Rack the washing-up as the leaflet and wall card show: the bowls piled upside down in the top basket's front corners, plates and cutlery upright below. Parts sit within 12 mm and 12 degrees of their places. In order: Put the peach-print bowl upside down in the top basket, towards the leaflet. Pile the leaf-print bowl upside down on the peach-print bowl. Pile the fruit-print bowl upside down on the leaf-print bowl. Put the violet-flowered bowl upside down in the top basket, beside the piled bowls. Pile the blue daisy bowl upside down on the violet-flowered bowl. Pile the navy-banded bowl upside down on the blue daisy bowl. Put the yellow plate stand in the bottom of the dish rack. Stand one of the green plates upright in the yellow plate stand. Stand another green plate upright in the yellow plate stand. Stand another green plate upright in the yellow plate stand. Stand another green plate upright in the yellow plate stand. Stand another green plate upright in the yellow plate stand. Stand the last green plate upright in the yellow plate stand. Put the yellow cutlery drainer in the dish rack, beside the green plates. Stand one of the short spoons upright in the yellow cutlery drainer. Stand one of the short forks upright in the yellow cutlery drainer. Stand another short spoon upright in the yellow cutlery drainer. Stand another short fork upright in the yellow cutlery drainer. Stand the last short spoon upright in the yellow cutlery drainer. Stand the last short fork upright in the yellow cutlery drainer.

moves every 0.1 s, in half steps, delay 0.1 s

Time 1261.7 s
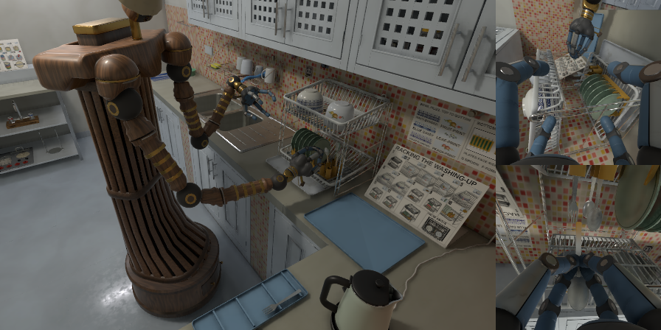C533 R587696578577479560441440554003t500492678i508502679m501515679r487498678e433705503 L521667653562532428428559464130t500575679i574500679m500425679r426500679e424717652

R475504537
R483500523
hold
hold
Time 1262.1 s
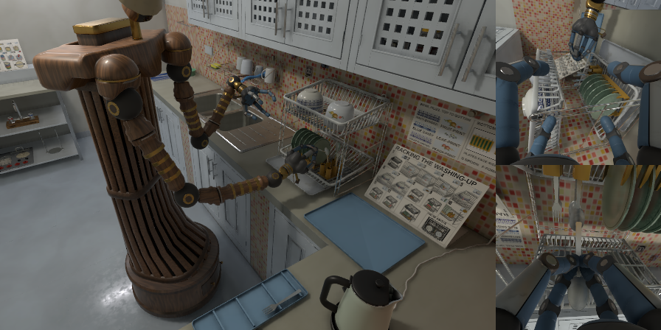C533 R583696584577479560441440554003t500492678i508502679m501515679r487498678e431707506 L521667653562532428428559464130t500575679i574500679m500425679r426500679e424717652

hold
hold
hold
R503496503503504503500
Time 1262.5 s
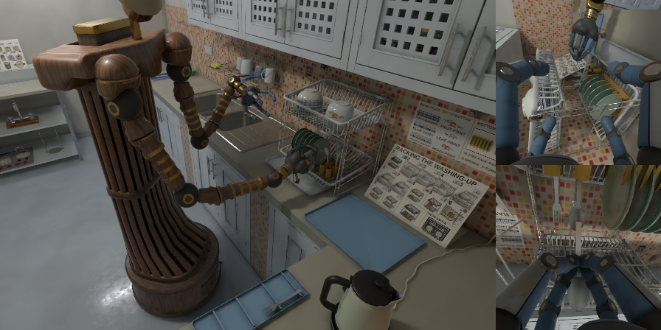C533 R583697584577479561441440554003t500492678i508502679m501515679r487498678e431707506 L522667653562532428428559464130t500575679i574500679m500425679r426500679e424717652

R508498505508506505500
R506498506
R504498501
R504494499
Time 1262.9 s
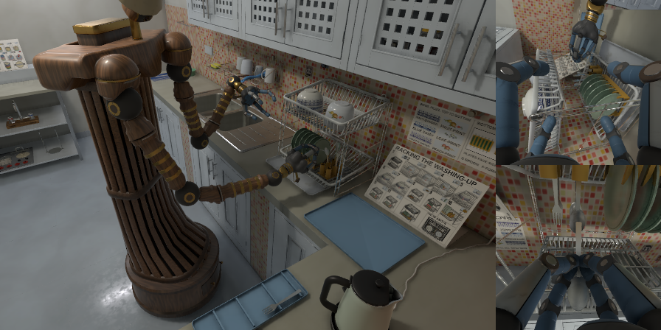C533 R585697585579479558444436553003t500492678i508502679m501515679r487498678e432707508 L522667653562532428428559464130t500575679i574500679m500425679r426500679e424717652

R504496501
R505496502
R506496504
R508494505
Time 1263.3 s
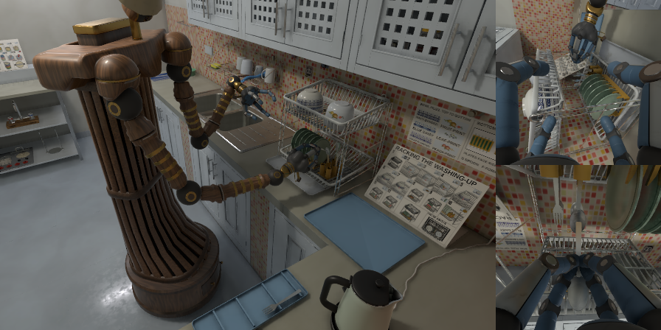C533 R587696586579479558444436553003t500492678i508502679m501515679r487498678e433706509 L521667653562532428428559464130t500575679i574500679m500425679r426500679e424718652

R510494503
R508496504
R506496504
R506496504
